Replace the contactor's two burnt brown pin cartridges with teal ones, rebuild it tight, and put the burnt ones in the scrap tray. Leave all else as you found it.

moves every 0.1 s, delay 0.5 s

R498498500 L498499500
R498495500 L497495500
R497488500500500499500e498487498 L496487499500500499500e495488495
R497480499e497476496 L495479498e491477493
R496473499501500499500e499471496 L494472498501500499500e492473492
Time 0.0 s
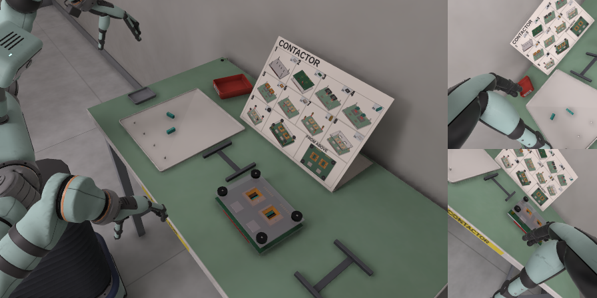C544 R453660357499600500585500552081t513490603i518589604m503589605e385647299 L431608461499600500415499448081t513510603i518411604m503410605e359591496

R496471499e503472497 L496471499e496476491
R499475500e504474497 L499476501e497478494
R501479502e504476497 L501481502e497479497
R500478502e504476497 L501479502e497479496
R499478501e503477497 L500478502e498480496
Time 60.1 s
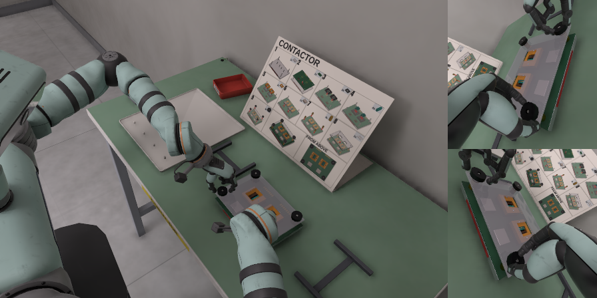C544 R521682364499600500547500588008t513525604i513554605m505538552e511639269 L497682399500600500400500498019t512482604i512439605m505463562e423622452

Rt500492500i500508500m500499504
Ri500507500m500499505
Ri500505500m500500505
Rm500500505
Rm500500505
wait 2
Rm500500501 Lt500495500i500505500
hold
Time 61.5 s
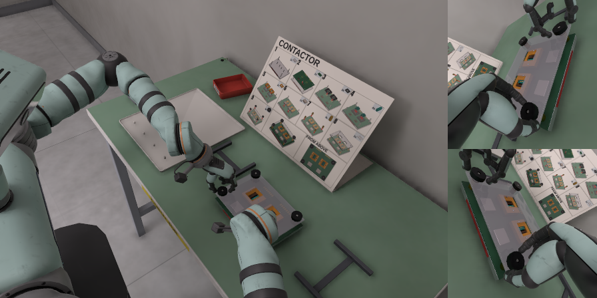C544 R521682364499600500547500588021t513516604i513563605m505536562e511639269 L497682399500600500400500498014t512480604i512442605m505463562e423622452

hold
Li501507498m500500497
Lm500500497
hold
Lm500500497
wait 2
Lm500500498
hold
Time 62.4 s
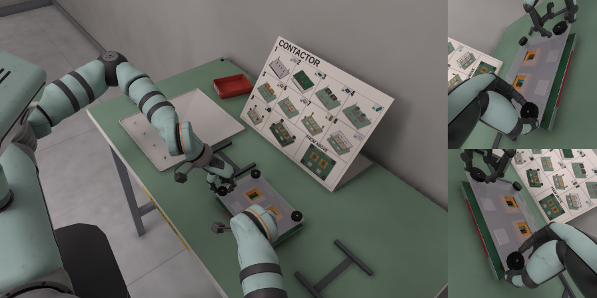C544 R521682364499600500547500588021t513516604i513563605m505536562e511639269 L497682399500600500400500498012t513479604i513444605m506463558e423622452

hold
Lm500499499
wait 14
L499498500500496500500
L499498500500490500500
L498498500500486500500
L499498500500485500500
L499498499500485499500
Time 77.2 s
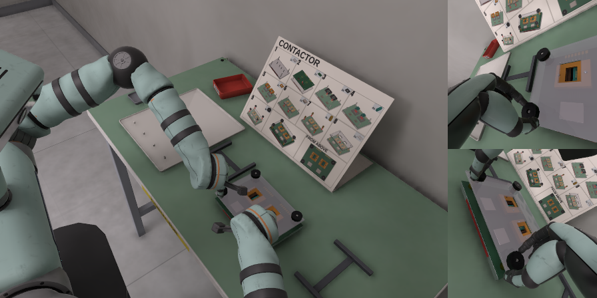C544 R521682364499600500547500588021t513516604i513563605m505536562e510639269 L497681399500600499485499401013t513478604i513443605m506464556e444601420

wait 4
Lt499496500
Lt499498500i500501500
Lt500500499i500501500
L498498501t500501500i500499500
Lt500502500i500498500
Lt500502500i500497500
L499498500t500503500i500497500
Lt500504500i500497500
Lm500500503
Lt500503500i500498500m500500504
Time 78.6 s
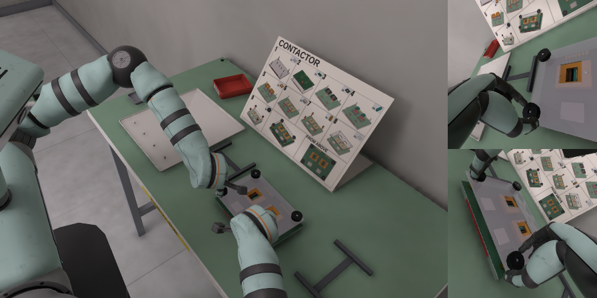C544 R521682363499600500547500588021t513516604i513563605m505536562e510639269 L496680399500600499485499401013t513479604i513442605m506464557e444601420

hold
Lm500500502
hold
Lm500500501
hold
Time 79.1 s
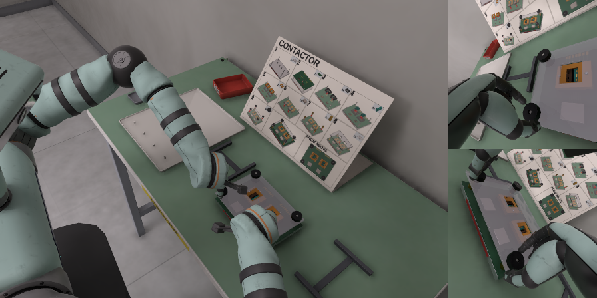C544 R521682364499600500547500588021t513516604i513563605m505536562e510639269 L497680399500600499485499401020t513483604i513438605m506464559e444601420

hold
L498498500500503500500
L498498500500507500500
L499499501500511499500
L499499501500514500500
L498499500500516500500
L498500500500517500500
L499499500500517500500
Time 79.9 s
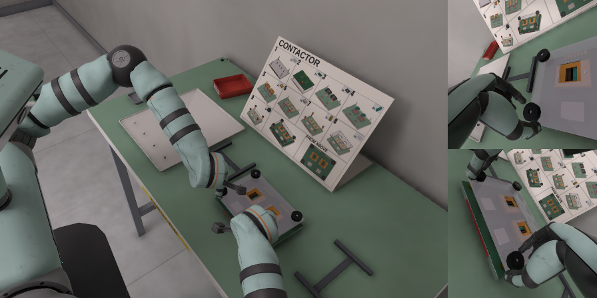C544 R521682363499600500547500588021t513516604i513563605m505536562e510639269 L496680399500600499480499402022t513485604i513437605m506464562e443601421

L499499500500517500500
L498499500500517499500
L498499501500517499500
L499499501500517500500
L499499500500517500500
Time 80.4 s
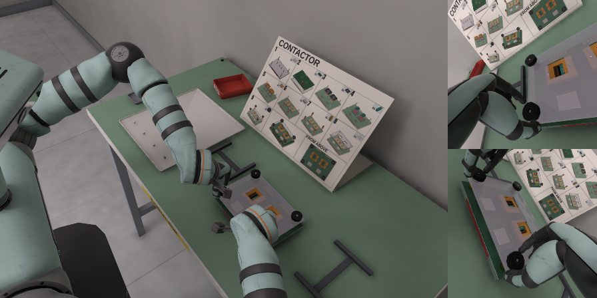C544 R521682364499600500547500588021t513516604i513563605m505536562e510639269 L497681399499600500451500413022t513485604i513437605m506464562e440603428

L498500500499517500500
L499499500499517500500
L499499500500517500500
L498499500500517500500
L498499500500517500500
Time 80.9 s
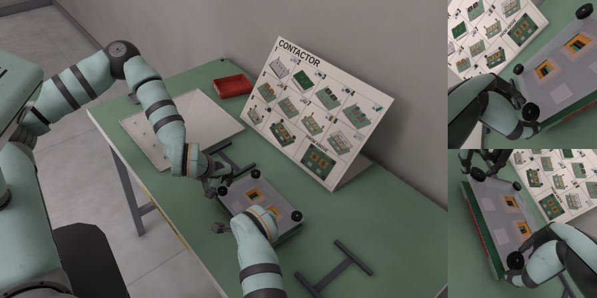C544 R521682364499600500547500588021t513516604i513563605m505536562e510639269 L497681399500600500428500431022t513485604i513437605m506464562e436606435

L499499500500517499500
L499499500500517499500
L499500500500517500500
L499499500499517500500
L499499500499517500500
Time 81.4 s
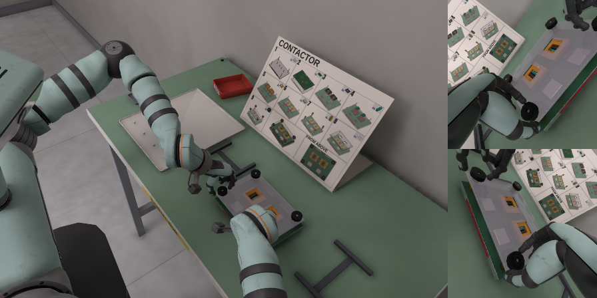C544 R521682364499600500547500588021t513516604i513563605m505536562e510639269 L497681399499600501408500462022t513485604i513437605m506464562e430611444

L499499500500517500500
L498499500500517500500
L499499500500515500500
L499499500500513500500
L499499500500510500500
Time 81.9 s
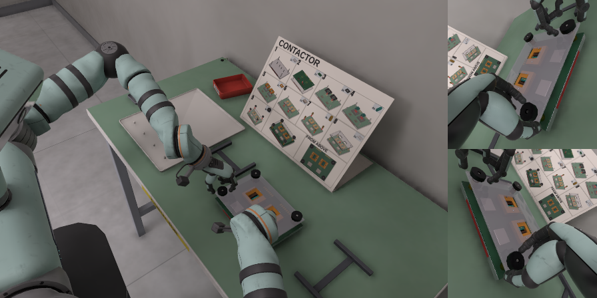C544 R521682364499600500547500588021t513516604i513563605m505536562e510639269 L497681399500600501400500490022t513485604i513437605m506464562e426614449

L499499500500506500500
L499498500500503500500
Le501498500
hold
L499499500
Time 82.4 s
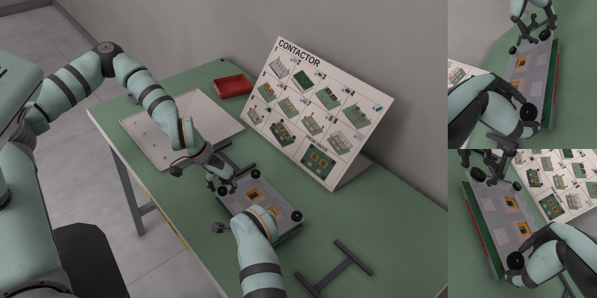C544 R521682364499600500547500588021t513516604i513563605m505536562e510639269 L497682399500600501402500519022t513485604i513437605m506464562e422615452

hold
hold
L497499499
hold
hold
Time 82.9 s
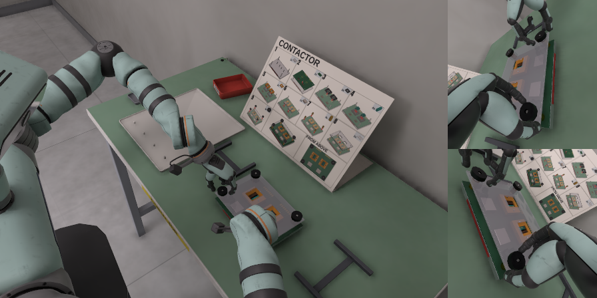C544 R521682364499600500547500588021t513516604i513563605m505536562e511639269 L497682399500600501403500523022t513485604i513437605m506464562e422615452

hold
Lt500495500i500505500
hold
Li500505500
Lt500497500i500505500
Lt499497500i500499500
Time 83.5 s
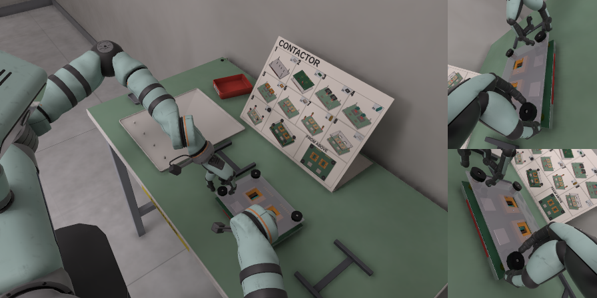C544 R521682364499600500547500588021t513516604i513563605m505536562e511639269 L497682399500600501403500523022t513485604i513437605m506464562e422615452

Lt499497500i500499500
Lt500497500
Lt500501500i500502500
Lt501496499i501507499
Lt501491498i502512497m500500497
Lt501488497i502514496
hold
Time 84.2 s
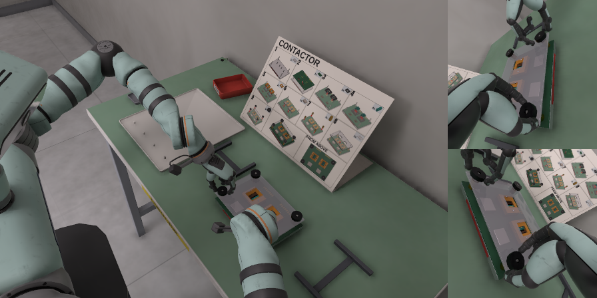C544 R521682364499600500547500588021t513516604i513563605m505536562e511639269 L497682399500600501403500523013t513478604i513440605m506464562e422615452

Lt501488497m500500497
hold
Li502513497m500500497
Lm500500497
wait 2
Lm500499498
hold
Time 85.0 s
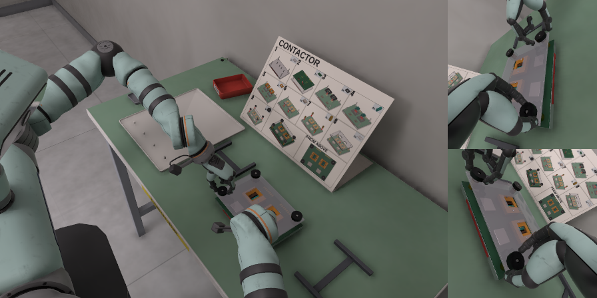C544 R521682364499600500547500588021t513516604i513563605m505536562e511639269 L497682399500600501403500523011t513476604i513443605m506463557e422615452

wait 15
L499499500500497500500
L499499500500490500500
L498498500500486500500
L499499500500485500500
L499499500500485500500
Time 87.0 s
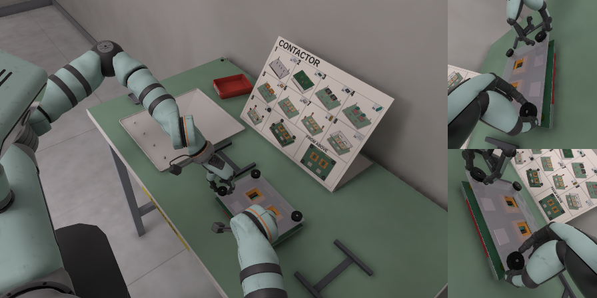C544 R521682364499600500547500588021t513516604i513563605m505536562e511639269 L497682399500600501403500523011t513476604i514443605m506462553e422615452

L498498500500485500500
L498499500500485500500
L499499500500485500500
L499498500500485500500
L499498500501485500500
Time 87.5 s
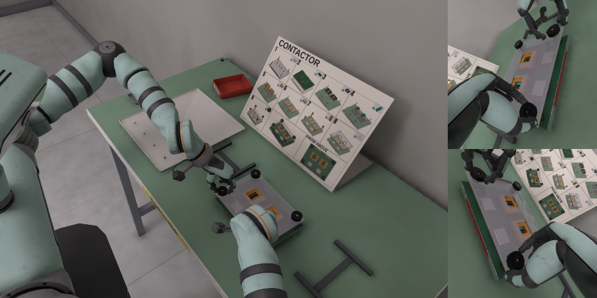C544 R521682363499600500547500588021t513516604i513563605m505536562e511639269 L497682399499600501400499502011t512477604i514443605m506462553e423614451

L499499500500485500500
L498499500500485500500
L498498500500485500500t503488496
L498498500500485500500
L498499500501485500500
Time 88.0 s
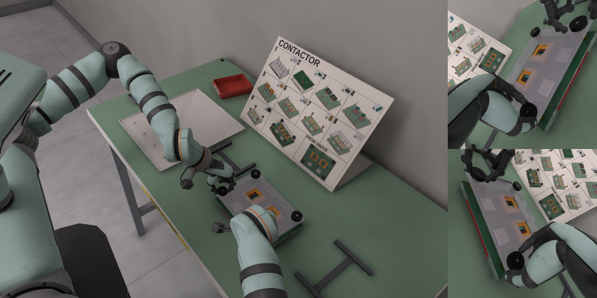C544 R521682364499600500547500588021t513516604i513563605m505536562e511639269 L497682399499600500404499473011t512476604i514443605m506462553e428613447

L499498500501485500500
L499498500500485500500
L499498500500485500500
L499498500500489500500
L499498500500495500500
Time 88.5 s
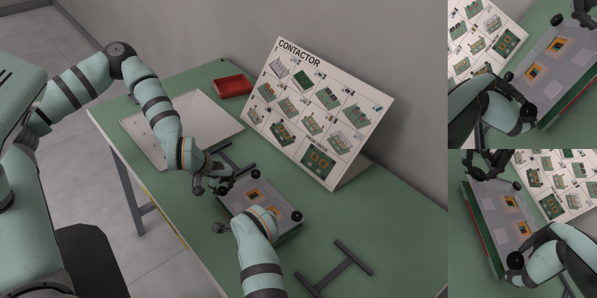C544 R521682364499600500547500588021t513516604i513563605m505536562e511639269 L497682399499600500417499444011t513477604i514443605m506462553e434609440

hold
hold
L498498500500495500500
L499499500500486500500t503488497i500512496
L499499500500479500500
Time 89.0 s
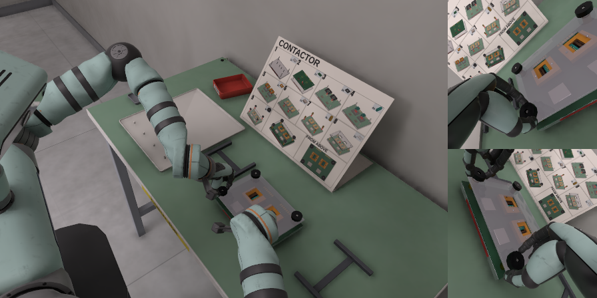C544 R521682363499600500547500588021t513516604i513563605m505536562e511639269 L497682399499600500431499428011t513477604i514443605m506462553e437607435

L499498500500477500500
L499498500500478500500
L498498500500478500500
L498498500501483500500
L499498500501492500500
